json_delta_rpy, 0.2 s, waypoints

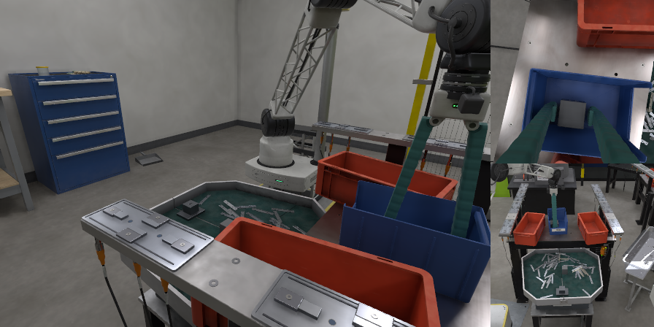R 691 720 153, 0 -1 -100, 8 -100 1, 86. Camera 1304 721 510, -75 -56 -36, -61 80 1

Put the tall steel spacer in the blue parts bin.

{"arm": {"position": {"x": -0.2, "y": -0.9, "z": 10.6}, "rotation": {"roll": 0.5, "pitch": -0.3, "yaw": 0.0}}}
